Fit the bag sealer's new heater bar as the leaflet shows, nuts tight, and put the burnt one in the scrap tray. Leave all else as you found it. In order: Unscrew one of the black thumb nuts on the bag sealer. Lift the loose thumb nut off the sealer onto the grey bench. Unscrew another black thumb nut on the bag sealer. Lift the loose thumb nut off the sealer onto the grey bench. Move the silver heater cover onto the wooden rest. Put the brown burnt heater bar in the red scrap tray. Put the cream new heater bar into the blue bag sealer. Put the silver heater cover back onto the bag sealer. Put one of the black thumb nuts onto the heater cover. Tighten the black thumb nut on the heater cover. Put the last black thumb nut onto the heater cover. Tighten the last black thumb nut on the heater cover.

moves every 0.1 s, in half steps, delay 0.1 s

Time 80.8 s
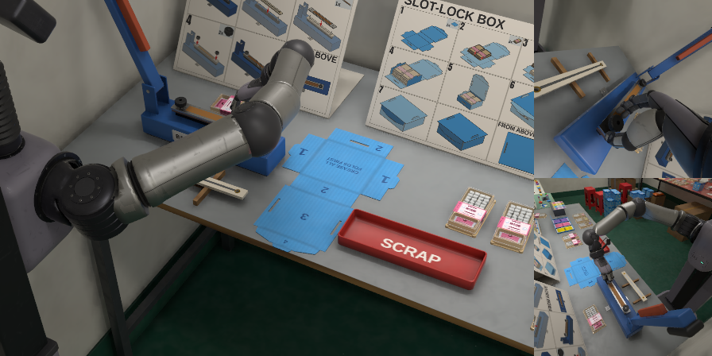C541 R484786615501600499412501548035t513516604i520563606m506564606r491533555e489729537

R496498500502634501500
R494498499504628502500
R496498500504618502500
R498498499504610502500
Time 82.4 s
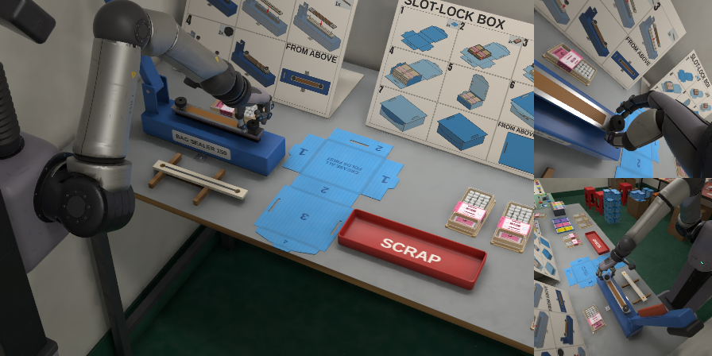C541 R484786615500600500569500572035t513516604i520563606m506563606r491533555e437690555

Rt500511500i500491500
Rt500506500i500493499m500494499
Rt501506498m499496497
Rt502519493i498489496m499490495r500501498
Rt504531486i497484493m499485492r500500497
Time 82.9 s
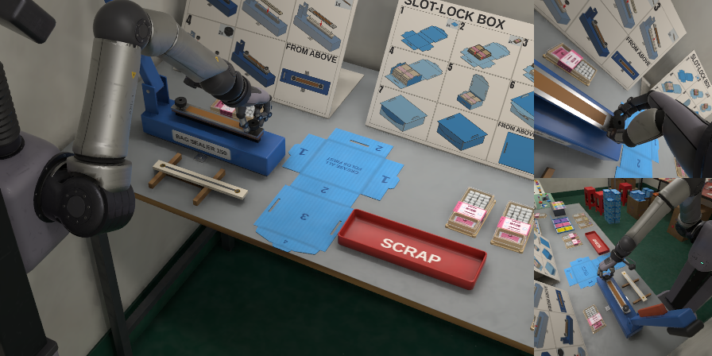C541 R484786615500600500569500572020t512522605i520554606m505555605r491533555e437690555

Rt504532485i497483493m499484492
Rt504532485i497482493m499483492r500500498
Rr500500498
R500498500500496500500r500500498
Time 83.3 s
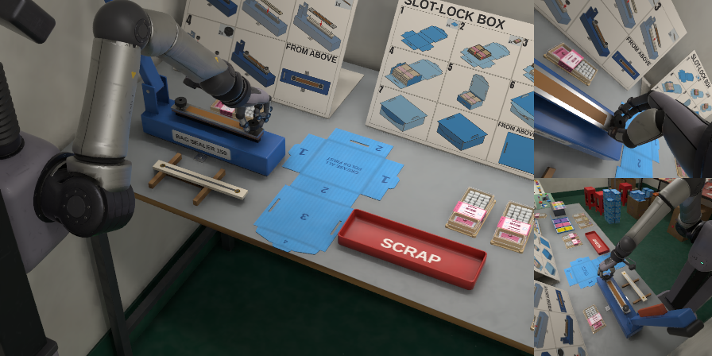C541 R484787615500600500569500572017t513524604i519553605m503553605r491534552e437690555

R500496500500478500500r500500498
R500496500500456500500
R498498499500436500500r500501498
R497498501499422502500
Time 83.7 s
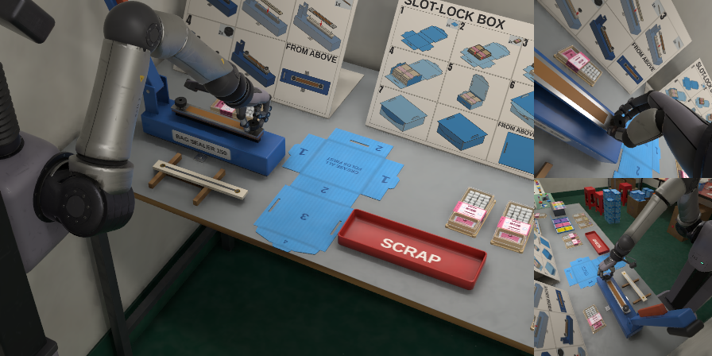C541 R484787615500600500558500581016t515524604i518554605m502552605r491534550e442690553

R495498502500414500500t500531485m502485493r500501498
R494498504500408500500e699604372
R494498504502402501500
R496496503502398501500
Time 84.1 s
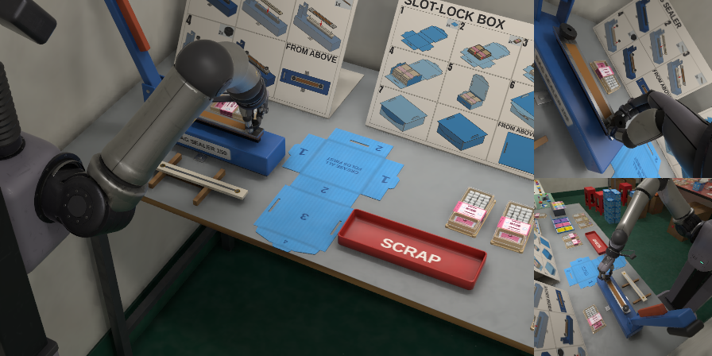C541 R484787615500600499513501599017t513523604i518553605m503553605r491535548e470697535

R499496502502394501500t502533486i499484494r500501499
R500494500502392501500
R497496501502390501500
R497496501501388503500t502533486m501486494
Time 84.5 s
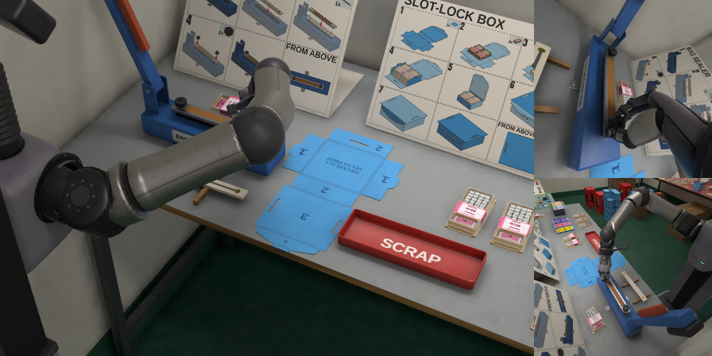C541 R484786615501600499455501589017t512522604i519552605m503552605r491536547e490721525

R496496503501386503500t501531487i498485494m501487494
R495494502501386503500t501529488i498485494
R495494502501390503500t500526490i498486495m501488494
R495494502499392502500t500524491i498487495
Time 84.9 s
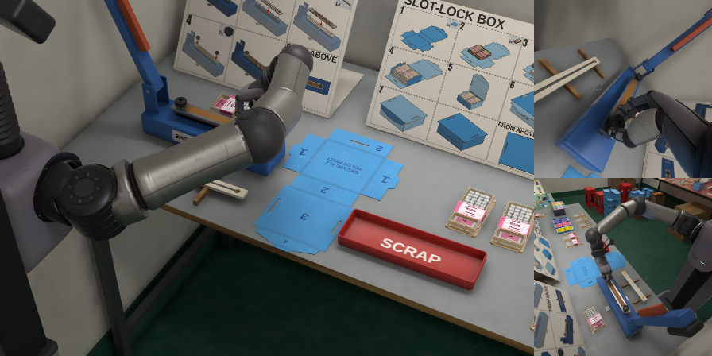C541 R484786615501600500410501544017t512523604i520553606m504553606r491536547e490730535

R495494502499396502500t500523491m501488494
R495494502500400500500t500522492
R495494502500406500500t501524491i497486495
R495494502500412500500t502526489i497485494m498485493
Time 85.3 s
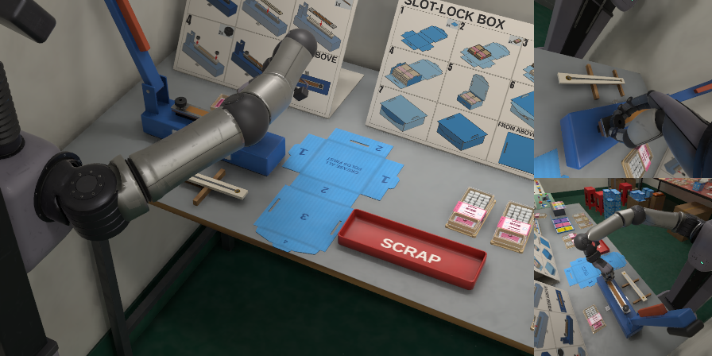C541 R484786615500600501401500487017t511524604i521553606m506555606r491536547e483734551

R495494502498420499500t503527489i497484494m498484493
R495494502498432499500t504527488
R492494503498454499500t504529487i496483493m500482491
hold
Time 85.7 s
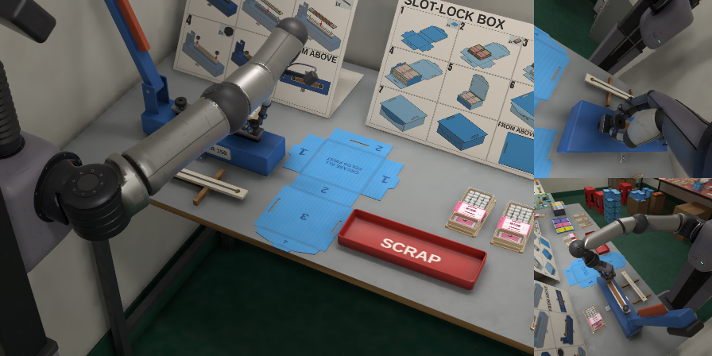C541 R485786615499600500416499446017t510524604i521553605m505555606r491536547e474737563

R493494501m499483492
Rt505529487
hold
Rt505527489i498485494m497485493
Rt502513496i499492497m499492497
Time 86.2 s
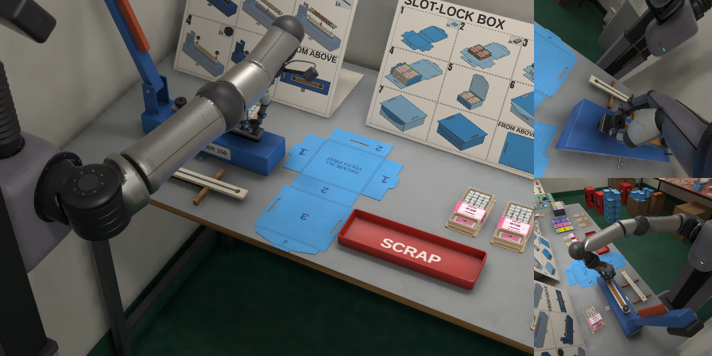C541 R485786615499600500419499441017t510524604i520553606m507555606r491536547e472738565

Rt500499500i499500500m501500500
Rt500498500i499502500m501502500
Rt499498500i499503500m501503500
Rt500497500i500503500m501504500
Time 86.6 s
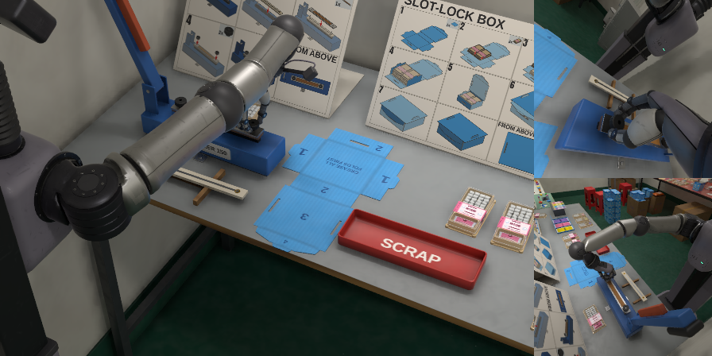C541 R484786615499600500419499441022t511521604i520555606m507556606r491536547e472738565

Rt500493500i500508500m500507500r500499502
Rt501494500m499506499r500498505
Rt502497500m498503499r500498507
hold
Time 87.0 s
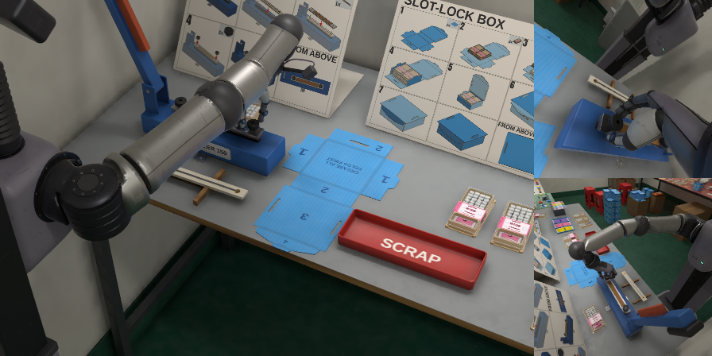C541 R484786615499600500419499441034t511516604i520562606m507563606r491535549e471737565

Rm499500500r500500504
R498498499501516498500i500499499m499500500
R497498501501542498500
R497498501501572498500
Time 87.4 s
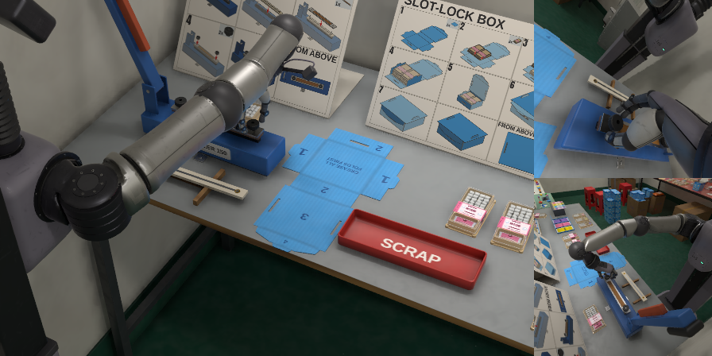C541 R484786615500600500419499442035t512515604i520563606m506563605r491534555e472737565

R497498501500592500500e562482421
R498498499500604500500
R497496501502614501500
R497496501502622501500
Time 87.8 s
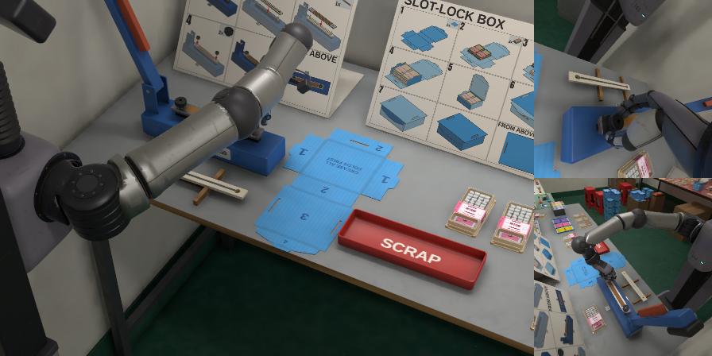C541 R484786615501600500401501484035t512515604i520563605m505563605r491534555e481734554

R496496500502630501500
R496498498502634501500e539470381
R496498498502636501500
R496498498504634502500
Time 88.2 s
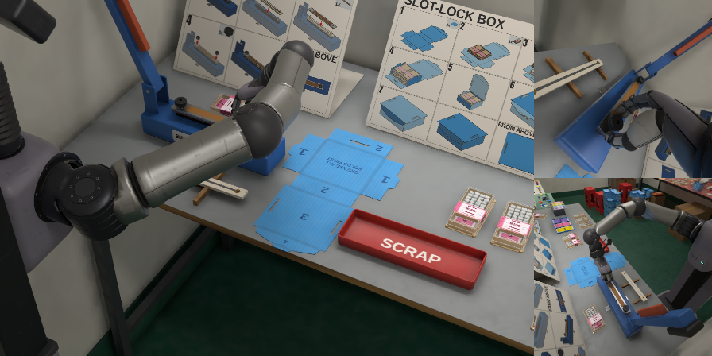C541 R484786616501600499421502561035t512515604i520563605m505563605r491534555e491728531

R496498500504630502500
R493498501504622502500
R495498502502610501500
R497496501502602501500
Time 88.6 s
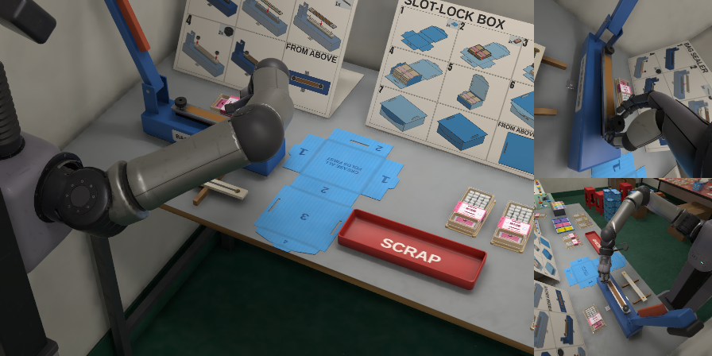C541 R484787616501600499474501597035t512515604i520563605m505563605r491534555e488717525

R501496498502596501500
R504496495500594500500
R504494495501592498500
R504496497501588498500
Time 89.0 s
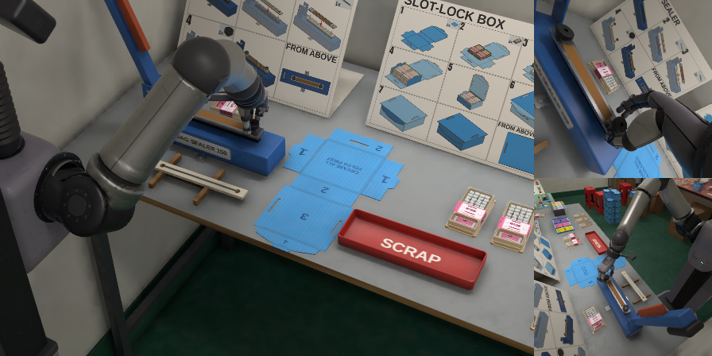C541 R483787616499600499529501596035t512515604i520563605m505563605r491534555e465694539

R503496499502574496500
R500498500501548498500
hold
hold
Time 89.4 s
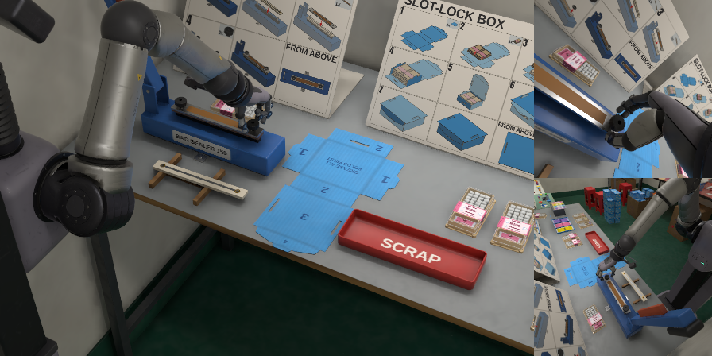C541 R484786615500600500567500574035t512515604i520563605m505563605r491534555e440690554

hold
hold
Rt500503500i500498500m500497500
Rt500511500i500489500m500488500
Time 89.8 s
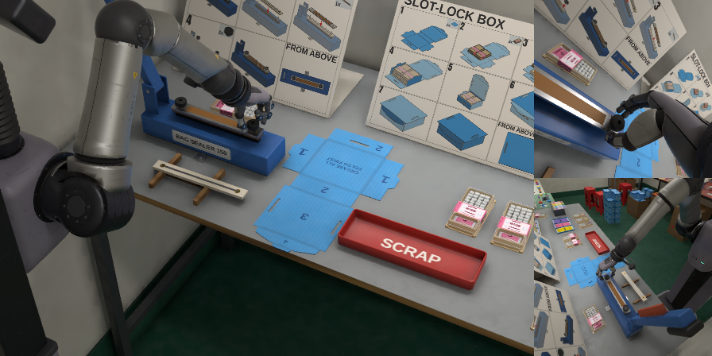C541 R484786615500600500569500572035t512516604i520563605m505563605r491534555e438690555

Rt500511500m500488500
Rt500502500i500499500m500499499
Rt501512497i499497499m500496497r500500499
Rt503524491i498491497m499490495r500500497
Rt504532485i498485495m499485493
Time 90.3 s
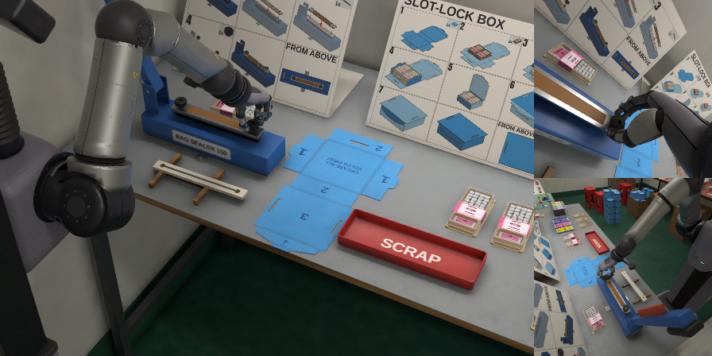C541 R484786615500600500569500572020t512523604i520555605m505556604r491534555e438690555

Rt504530486
R499498502500498500500t504531485i498484494m500484493r500500498
R499498502500480500500t504530486r500500498
R499498502500460500500r500500498
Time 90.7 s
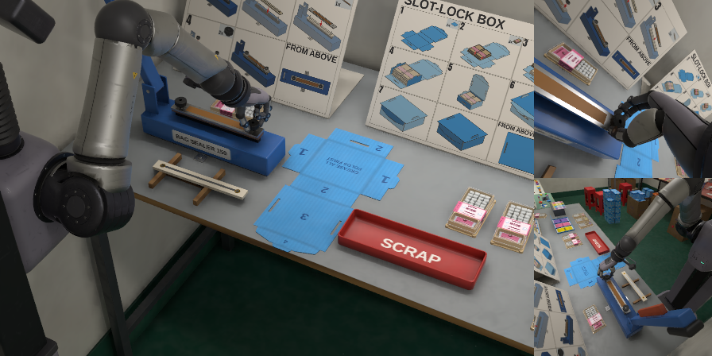C541 R484786615500600500569500572017t513525604i521554605m505555604r491534551e438690555

R499498502500438500500t504531485r500501498
R497498501500426500500
R496498503502416501500t503525489i497489496m499487495r500501498
R496498505502410501500t503522492i497491497m499488496r500501498e701600368
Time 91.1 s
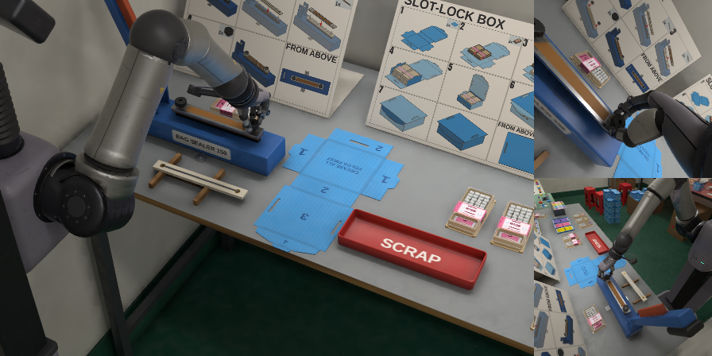C541 R484786615500600499541501591017t512525604i521554604m506555604r491535549e453690546

R496498505502404501500t504524491i497490497
R498496504500398500500t506528488i497489496m500486494
R499496502502394501500t506532486i498488496m500485494r500501499
R500494500502392501500t507534484i498487495
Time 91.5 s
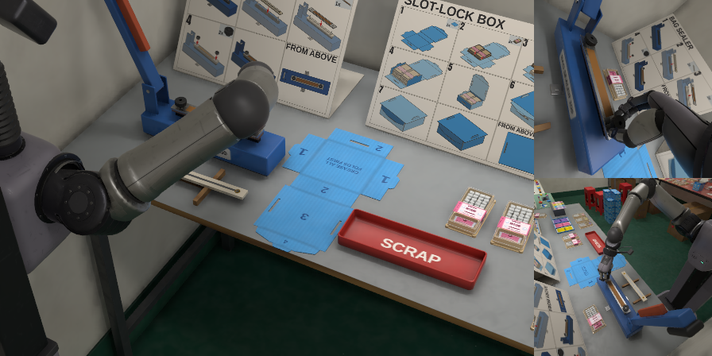C541 R484786615501600499487501599017t511523604i519553604m505554604r491536547e484709527

R497494501501390503500
R496496503501388503500
R495498502501386503500
R495498502501386503500t503532485i498485494
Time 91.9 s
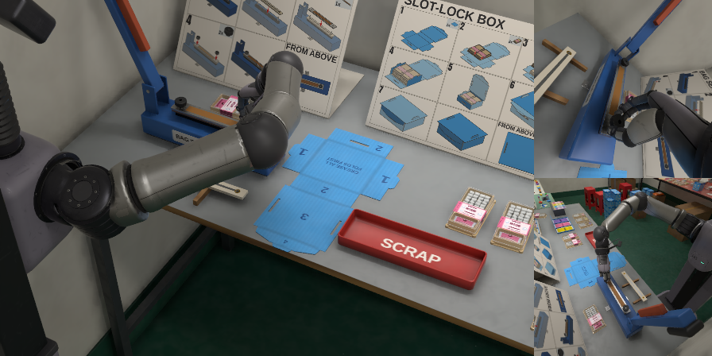C541 R484786615501600499431501573017t514524604i520554605m505554605r491537547e491726528

R493498501501388503500
R492496503499392502500
R493498501499396502500
R496496500500400500500
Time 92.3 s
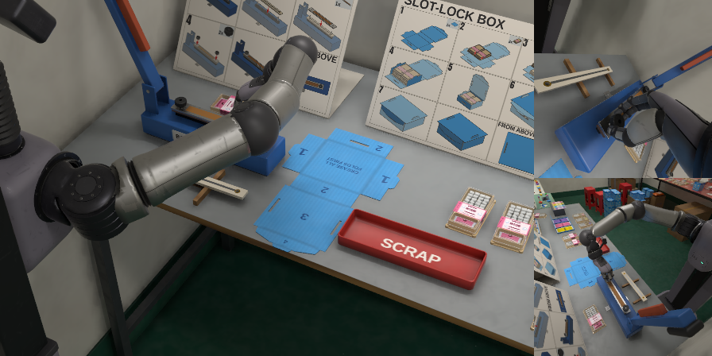C541 R484786615500600500402500518017t514525604i521554605m505554605r491537547e487731542

R496498500500406500500
R496498500500412500500
R494498499498420499500
R496498498498428499500t501531485m499485493
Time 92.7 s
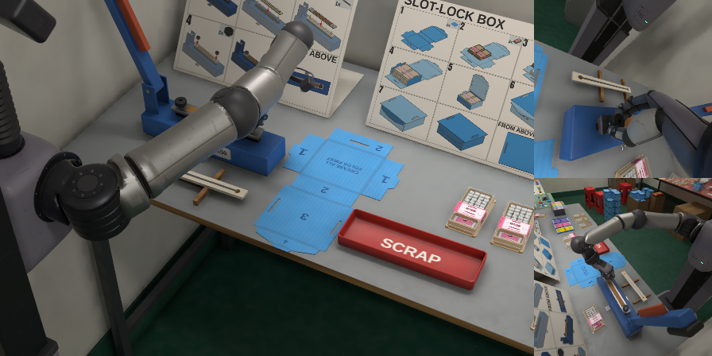C541 R484785615499600501406500465017t514525604i521554605m505554605r491537547e479735557

R496498498498450499500
hold
Rt502525489i497488496m500488494
Rt502522492i498490497m500489495
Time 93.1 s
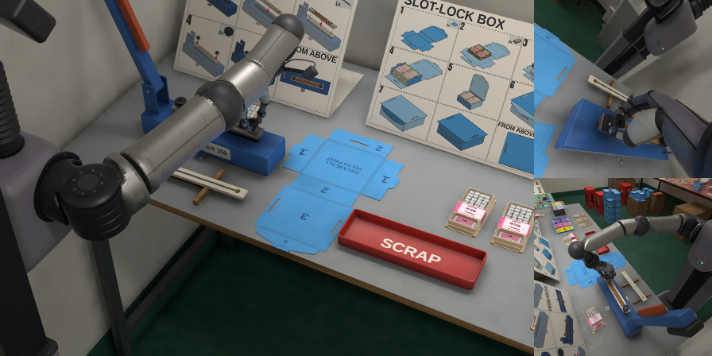C541 R484785615499600500419499441017t512525604i520554605m504555605r491537547e471738565

hold
R496498500
hold
hold
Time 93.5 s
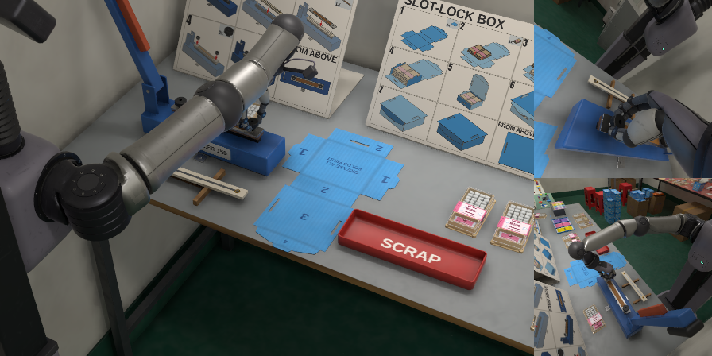C541 R484785615500600500419499441017t512524604i521554605m504555605r491537547e471738565

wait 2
R496490500
R496484500
R496478500
R496474498
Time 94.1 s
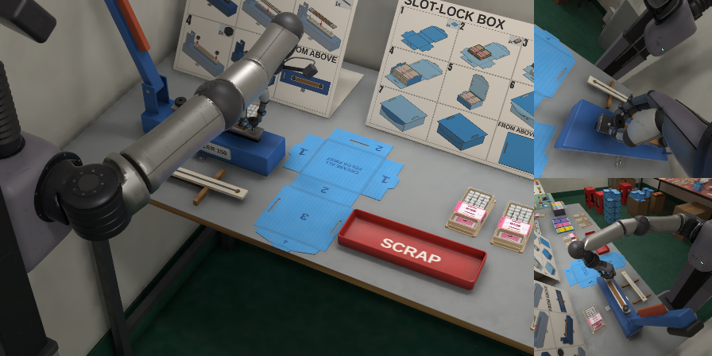C541 R484784615500600500419499441017t512524604i521554605m504555605r491537547e471737565

R497472496501508498500
R496470494501516498500
R495474487500526500500
R493476479500530500500e540464450
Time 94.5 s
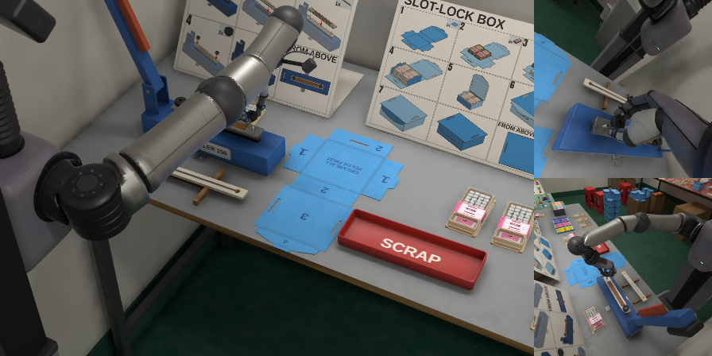C541 R484780615500600500416500445017t512524604i521554605m504555605r491537547e472735564

R490484471500534500500e546462436
R488490465500536500500
R485496462500538500500
R486498460502540501500t503526490i497487496m500487495
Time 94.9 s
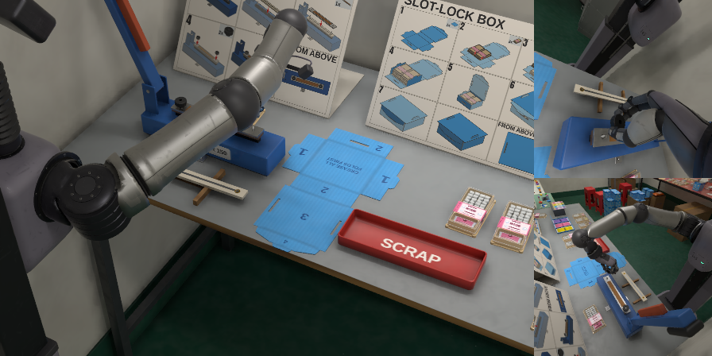C541 R483778610500600500407500463017t512524604i521554605m504555605r491537547e479729555

R486500460502542501500t503524491i497488496m501488495
R487500458502542501500t502522491i498489496m501489495
R486502460500542500500t503525489i498487495m500487494
R486506460499542502500t502522491i498489496m499489495
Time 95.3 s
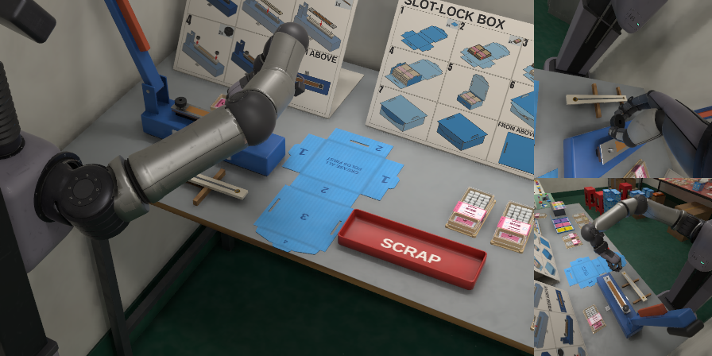C541 R481778604500600500401500486018t512524604i520554605m506555605r491537547e486725541

R486512464499544502500
R488522470499544502500t502522492
R492530480500544500500
R494538488500544500500
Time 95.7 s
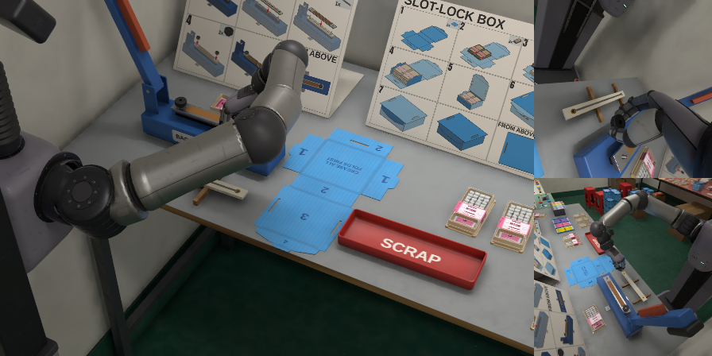C541 R479781598500600500401500511018t512524604i519554605m504555605r491537547e490724529

R495542496500542500500
R496542498500542500500
R498540499500540500500
R498538499500538500500
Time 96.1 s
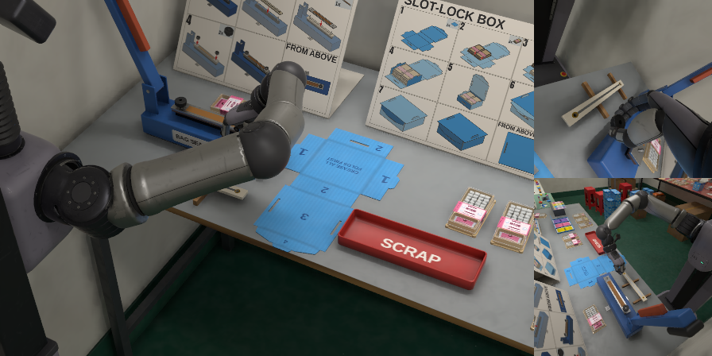C541 R479789597500600500407500537018t512524604i519554605m504555605r491537547e492727521

R498536499500526500500
R498536499
R498536499
R497534501
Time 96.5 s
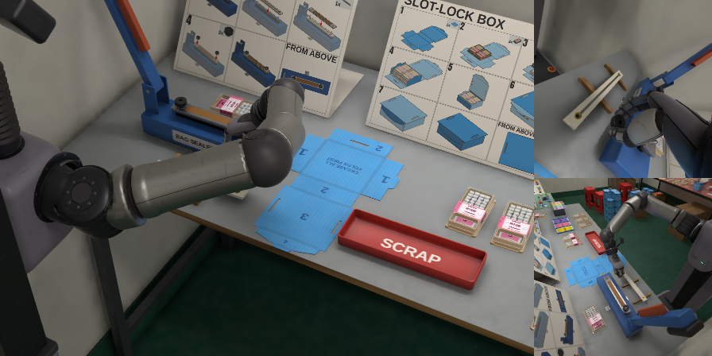C541 R479794597500600500412500548018t512524604i519554605m504555605r491537547e493728519

R497532501
R497530501
R498528499
R498526499
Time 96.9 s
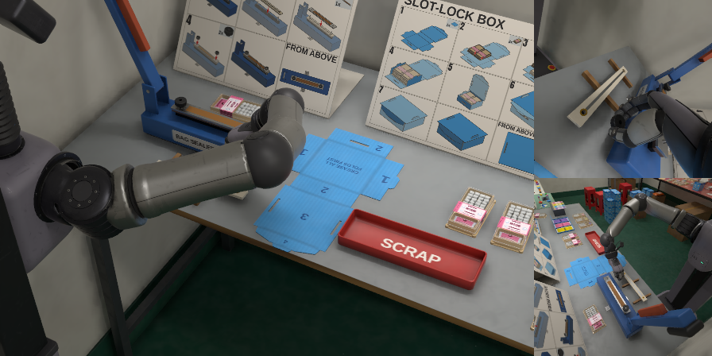C541 R479800597500600499412500548018t512524604i519554605m504555605r491537547e493730520

R498522499
R498520499
hold
R497506501501502498500
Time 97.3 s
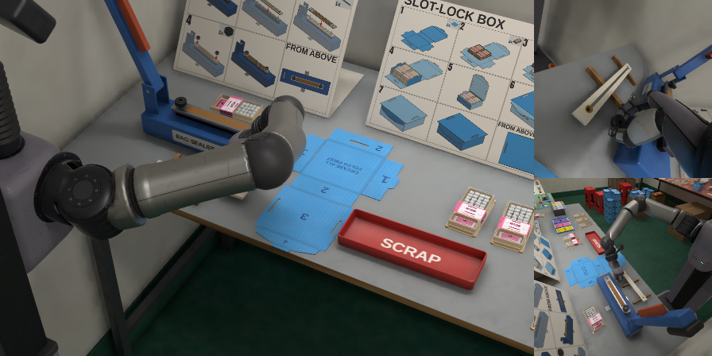C541 R479804597500600500412500548018t512524604i519554605m504555605r491537547e493731521

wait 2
R498498499500500500500
hold
R498502499
R497508501
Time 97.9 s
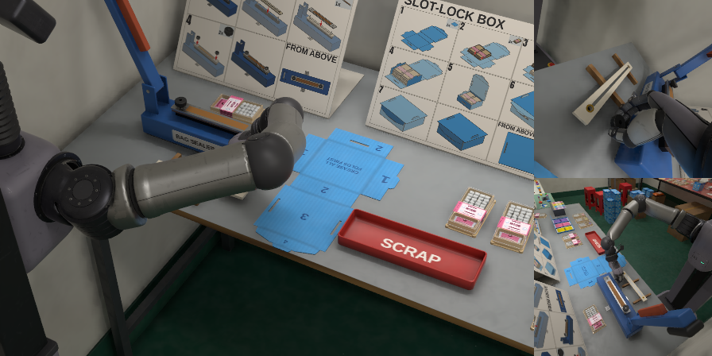C541 R479804597500600500412500548018t512524604i519554605m504555605r491537547e493731521

R497516501
R499520502
R500516500
hold
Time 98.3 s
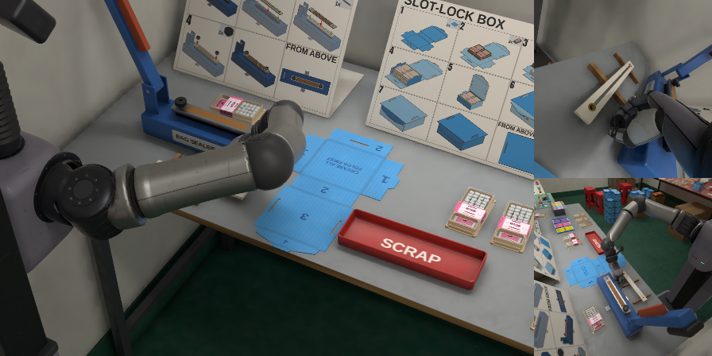C541 R479807597500600500412500548018t512524604i519554605m504555605r491537547e493732522

R498502499
R498502499
hold
Rt501524491i499488496
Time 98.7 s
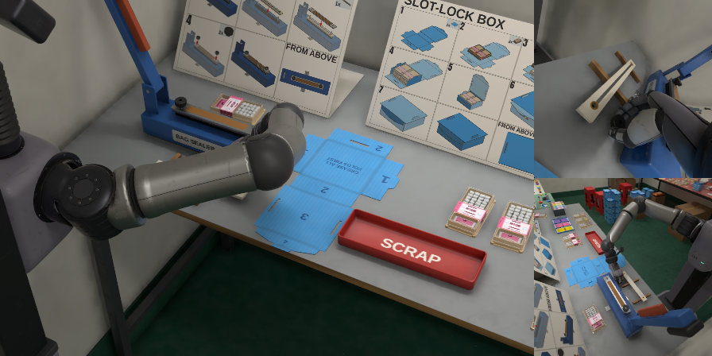C541 R479808597500600500412500548018t512524604i519554605m504555605r491537547e493733522

Rt501520493i499491497m500491497
Rt500507498i500497499m500497499
Rt501499500i499501500m500501500
Rt501498500i499502500m500502500
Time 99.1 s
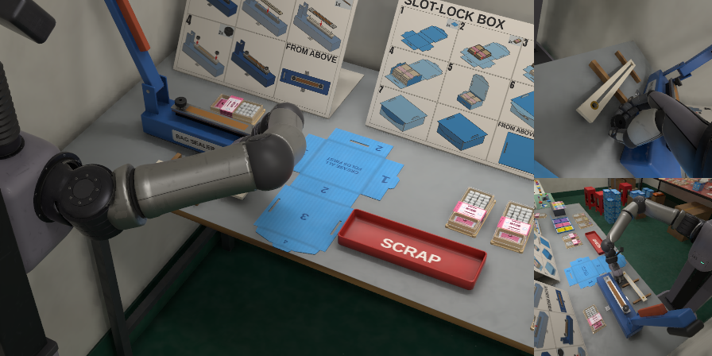C541 R479808597500600500412500548019t511524604i520555605m504555605r491537547e493733522

Rt501497500i499503500m500503500
Rt500496500i500504500m500504500
Rt500493500i501508500m500507500r500499504
Rt501492500i501506500m501508500r500497505
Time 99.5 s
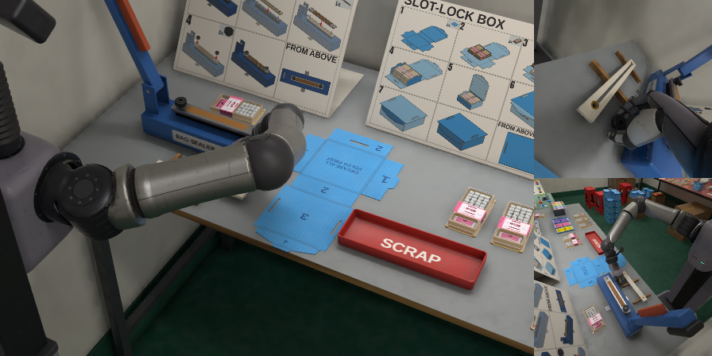C541 R479808597500600500412500548024t512521604i519558605m504558605r491537547e493733522

Rt501493500m501507500r500498505
Rt501498500m501505500r500499505
Ri500500501
Rt500502501m501502501r500500503
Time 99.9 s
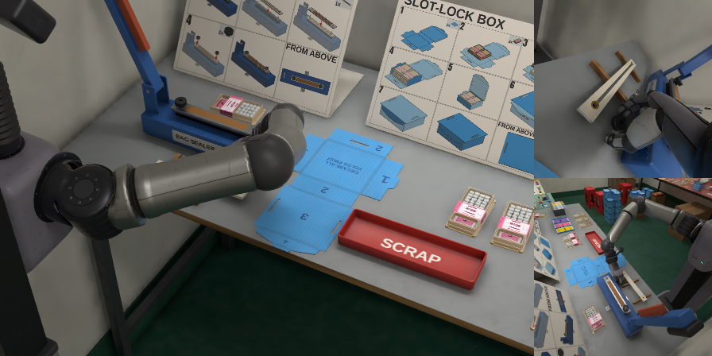C541 R479808597500600500412500548039t513513604i520564605m505566605r491534553e493733522

Rm501500501
Rm500497500
hold
Rm499496500
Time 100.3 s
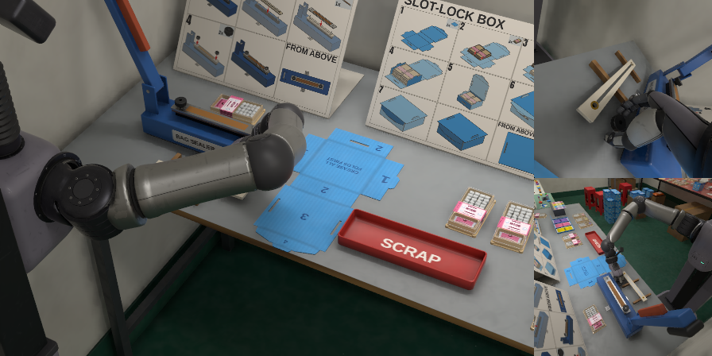C541 R479808597500600500412500548037t513515605i520563606m506566605r491534555e493733522

hold
Ri501501499m500499500
Rt500500499
R497494501
R497484501
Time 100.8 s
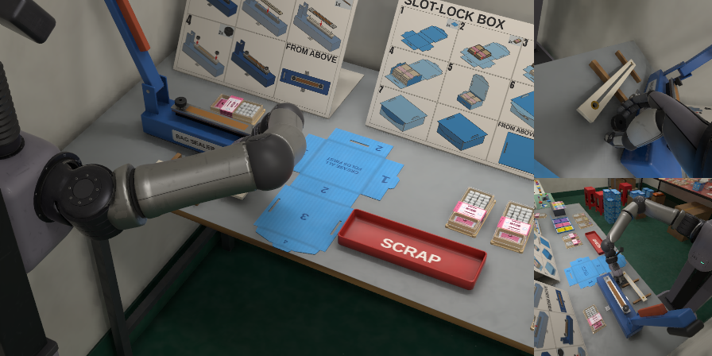C541 R479808597500600500412500548036t513515604i520564605m505563605r491534555e493733522

R498472499
R498462499
R498454499e501494485
R496450498e499488484
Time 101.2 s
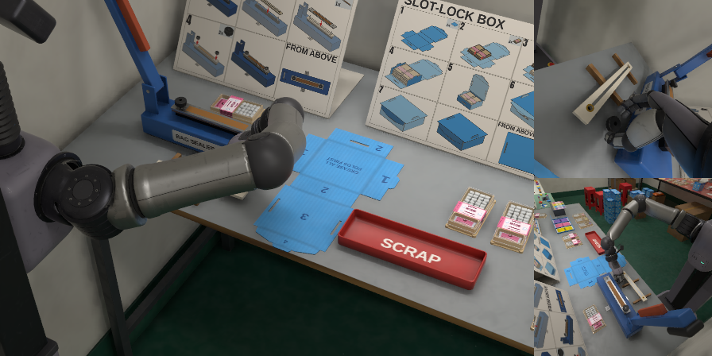C541 R479804597500600500412500548036t513515604i521564605m505563605r491534555e493731521

R498444499e499488484
R500442500
R500436500500506500500
R500434500500518500500
